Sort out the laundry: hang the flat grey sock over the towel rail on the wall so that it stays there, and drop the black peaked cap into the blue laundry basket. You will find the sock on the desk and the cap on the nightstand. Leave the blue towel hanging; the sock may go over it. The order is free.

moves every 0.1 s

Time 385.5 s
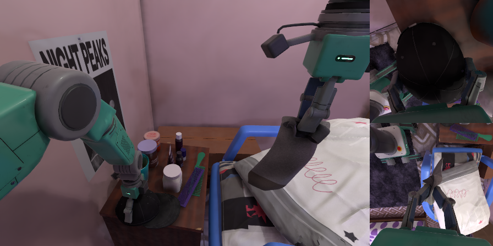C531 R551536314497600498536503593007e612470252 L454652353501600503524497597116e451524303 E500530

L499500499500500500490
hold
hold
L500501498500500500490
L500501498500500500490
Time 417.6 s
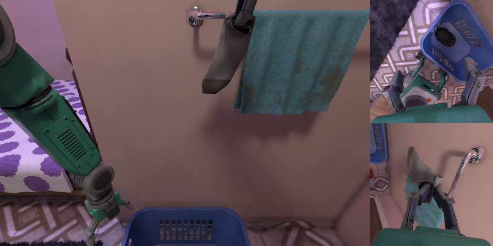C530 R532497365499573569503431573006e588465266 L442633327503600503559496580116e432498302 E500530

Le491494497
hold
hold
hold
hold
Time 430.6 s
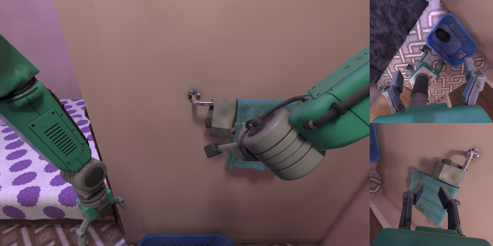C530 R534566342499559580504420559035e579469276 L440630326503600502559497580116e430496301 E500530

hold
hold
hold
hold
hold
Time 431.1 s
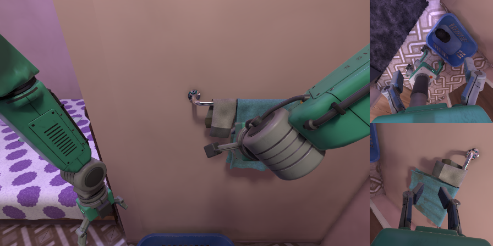C530 R534566342499559580504420559035e579469276 L440630326503600502559497580116e430496301 E500530

hold
hold
hold
hold
hold
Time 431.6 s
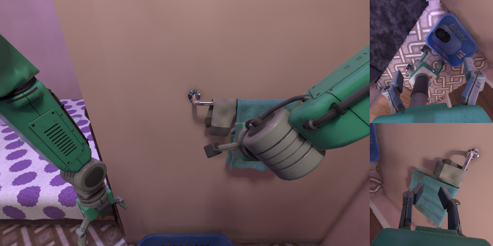C530 R534566342499559580504420559035e579469276 L440630326503600502559497580116e430496301 E500530

hold
hold
hold
hold
hold
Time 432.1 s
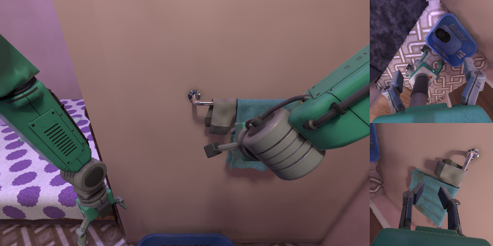C530 R534566342499559580504420559035e579469276 L440630326503600502559497580116e430496300 E500530

hold
hold
hold
hold
hold
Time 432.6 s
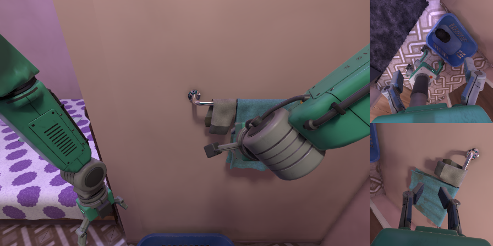C530 R534566342499559580504420559035e579469275 L440630326503600502559497580116e430496300 E500530

hold
hold
hold
hold
hold
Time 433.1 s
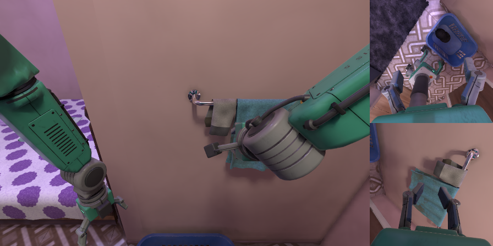C530 R534566342499559580504420559035e579469275 L440630326503600502559497580116e430496300 E500530

hold
hold
hold
hold
hold
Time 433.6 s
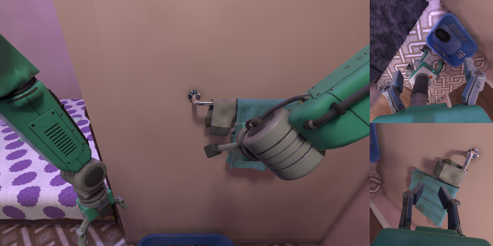C530 R534566342499559580504420559035e579469275 L440630326503600502559497580116e430496300 E500530

hold
hold
hold
hold
hold
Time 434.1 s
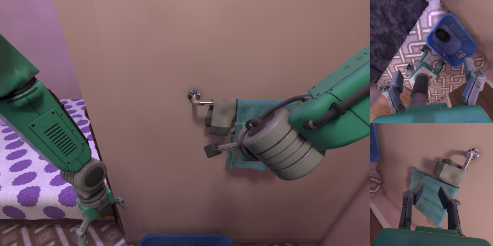C530 R534566342499559580504420559035e579469275 L440630326503600502559497580116e430496300 E500530

done
